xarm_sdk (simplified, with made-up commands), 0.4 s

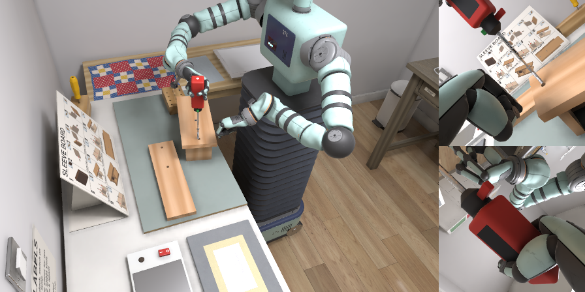R 466 148 1204, 47 88 -6, -88 47 1, 18, tips 12 26 102, 17 68 109, 3 46 104. L 385 178 1021, 34 -13 -93, -93 6 -35, 0, tips 18 -37 68, 14 -40 105, 6 -36 63. Base. Camera 802 979 1867, -33 -63 -70, -91 42 5
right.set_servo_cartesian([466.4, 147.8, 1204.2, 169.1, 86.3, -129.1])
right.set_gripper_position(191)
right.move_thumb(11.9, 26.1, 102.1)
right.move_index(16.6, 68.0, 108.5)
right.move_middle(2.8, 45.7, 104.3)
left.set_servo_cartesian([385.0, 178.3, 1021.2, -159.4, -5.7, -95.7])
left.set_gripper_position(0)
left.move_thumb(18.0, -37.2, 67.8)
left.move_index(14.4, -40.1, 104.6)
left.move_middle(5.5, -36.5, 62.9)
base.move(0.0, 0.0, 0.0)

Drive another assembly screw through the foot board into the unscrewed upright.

right.set_servo_cartesian([464.0, 148.9, 1204.2, 169.7, 86.2, -128.5])
right.set_gripper_position(35)
right.move_thumb(17.7, 63.0, 82.2)
right.move_index(16.1, 50.9, 106.6)
right.move_middle(3.6, 37.3, 100.7)
left.set_servo_cartesian([384.8, 178.1, 1021.4, -159.4, -5.7, -95.7])
left.move_thumb(18.0, -37.1, 67.7)
left.move_index(14.1, -40.9, 105.0)
left.move_middle(5.5, -36.4, 62.8)
base.move(0.2, -0.2, 0.0)
